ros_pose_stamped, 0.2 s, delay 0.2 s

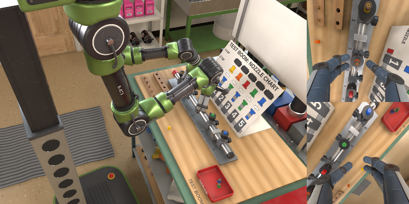R 520 -188 1047, -12 -9 -99, -80 -58 16, 25, tips 0 -21 145, 12 21 147, -12 20 146. L 602 9 1000, 0 0 -100, 100 -6 0, 38, tips 0 28 146, 12 -27 147, -12 -28 146. Base. Camera -94 -806 1904, 36 61 -70, 88 -48 3
right_pose: {position: {x: 0.5204, y: -0.1882, z: 1.0469}, orientation: {x: 0.889, y: -0.451, z: -0.034, w: 0.070}}
right_gripper: {position: 0.0249}
right_thumb: {thumb_x: 0.0000, thumb_y: -0.0214, thumb_z: 0.1454}
right_index: {index_x: 0.0115, index_y: 0.0209, index_z: 0.1467}
right_middle: {middle_x: -0.0115, middle_y: 0.0203, middle_z: 0.1464}
left_pose: {position: {x: 0.6024, y: 0.0090, z: 0.9997}, orientation: {x: -0.729, y: -0.685, z: 0.002, w: 0.001}}
left_gripper: {position: 0.0384}
left_thumb: {thumb_x: 0.0000, thumb_y: 0.0282, thumb_z: 0.1456}
left_index: {index_x: 0.0115, index_y: -0.0271, index_z: 0.1466}
left_middle: {middle_x: -0.0115, middle_y: -0.0275, middle_z: 0.1463}
base: {forward: 0.0000, left: 0.0000, turn_left: 0.000}

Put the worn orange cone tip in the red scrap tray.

right_pose: {position: {x: 0.5205, y: -0.1881, z: 1.0469}, orientation: {x: 0.889, y: -0.451, z: -0.034, w: 0.070}}
right_gripper: {position: 0.0247}
right_thumb: {thumb_x: 0.0000, thumb_y: -0.0221, thumb_z: 0.1454}
right_index: {index_x: 0.0115, index_y: 0.0208, index_z: 0.1467}
right_middle: {middle_x: -0.0115, middle_y: 0.0197, middle_z: 0.1461}
left_pose: {position: {x: 0.6019, y: 0.0097, z: 0.9863}, orientation: {x: -0.729, y: -0.685, z: 0.001, w: 0.000}}
left_gripper: {position: 0.0223}
left_thumb: {thumb_x: 0.0000, thumb_y: 0.0193, thumb_z: 0.1456}
left_index: {index_x: 0.0115, index_y: -0.0184, index_z: 0.1466}
left_middle: {middle_x: -0.0115, middle_y: -0.0199, middle_z: 0.1463}
base: {forward: 0.0000, left: 0.0001, turn_left: 0.000}
